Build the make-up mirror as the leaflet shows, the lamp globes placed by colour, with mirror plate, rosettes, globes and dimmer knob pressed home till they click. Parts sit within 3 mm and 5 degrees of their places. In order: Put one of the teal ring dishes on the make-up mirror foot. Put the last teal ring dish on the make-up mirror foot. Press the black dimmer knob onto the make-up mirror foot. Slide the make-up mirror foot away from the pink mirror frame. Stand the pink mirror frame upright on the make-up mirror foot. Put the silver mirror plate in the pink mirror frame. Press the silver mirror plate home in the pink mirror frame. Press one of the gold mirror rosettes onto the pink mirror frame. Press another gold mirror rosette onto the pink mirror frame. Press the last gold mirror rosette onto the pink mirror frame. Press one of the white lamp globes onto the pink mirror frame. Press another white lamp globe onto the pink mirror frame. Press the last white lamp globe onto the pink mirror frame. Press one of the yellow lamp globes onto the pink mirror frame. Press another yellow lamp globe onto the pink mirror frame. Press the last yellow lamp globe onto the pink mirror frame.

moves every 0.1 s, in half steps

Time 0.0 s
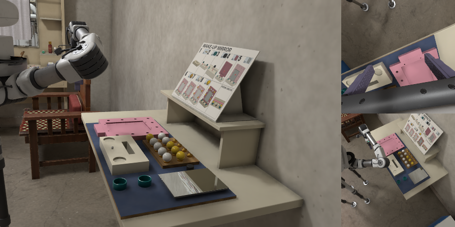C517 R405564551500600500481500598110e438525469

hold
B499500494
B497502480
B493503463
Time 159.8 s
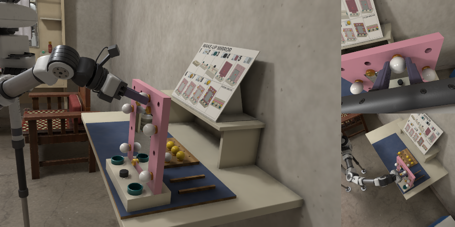C517 R483546449582543538542500409033e361560461

hold
R496502501
R489500498
R490500497
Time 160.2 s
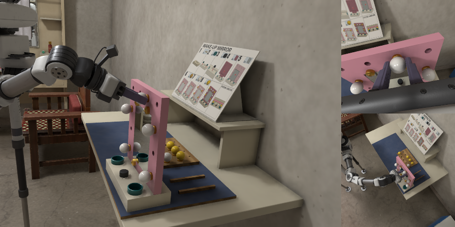C517 R482546448582543538542500409033e360560461

hold
R498500501
hold
R498500501500500500514
R498500501500500500509
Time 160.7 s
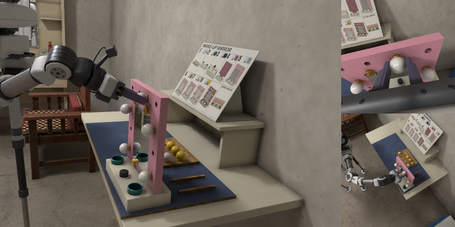C517 R482546448582542538542500409033e360560461

hold
hold
hold
hold
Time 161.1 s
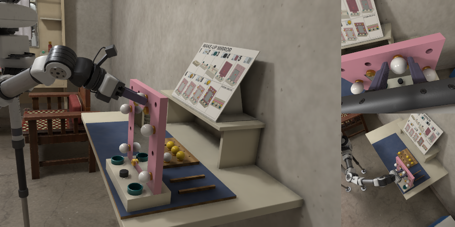C517 R482546448582542538542500409042e360560461

R496500498
R480500490496500501500
R456504485487500502500
R439514498468500507500
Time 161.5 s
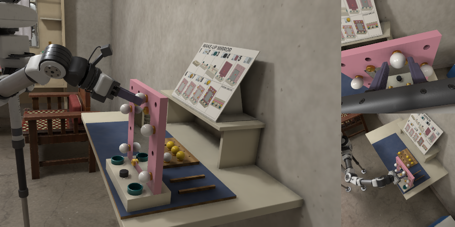C517 R477547447582545536542497409042e356560460

R428526521450500513500
R423534548437498520500
R422540566434496525500
R427546580433494528500
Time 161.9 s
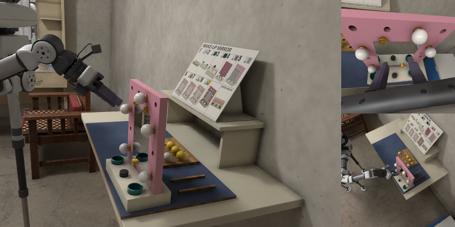C517 R462553455575565513545465418042e337553460

R433550588436490531500
R444550592438486534500
R455550594440482537500
R478550594443476538500
